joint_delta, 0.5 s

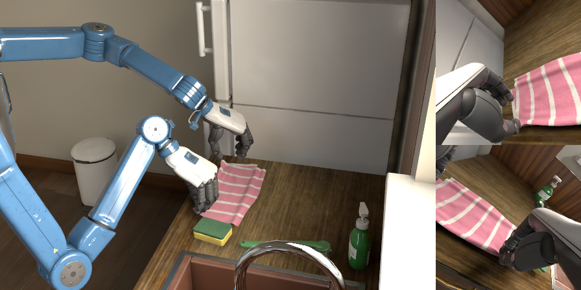R joints 11 9 -15 123 -22 -110 49, 629 -268 31, 0 -1 -100, 70 -71 1, 0, tips 22 57 178, 30 74 179, 6 71 178, -18 70 173, -39 73 156. L joints 79 11 -95 83 44 -68 58, 806 -120 61, 5 16 -99, -92 38 2, 43, tips 21 -34 176, 30 -99 178, 6 -99 178, -18 -99 173, -39 -102 155. Torso joints 485. Camera 105 -1440 1001, 38 77 -52, 88 -47 -4

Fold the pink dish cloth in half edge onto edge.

R500500500501500500500500t501519494i499488496m501497498r500500500l500500500 L497420492386466433552501t500500500i500500500m500500500r500500500l500500500
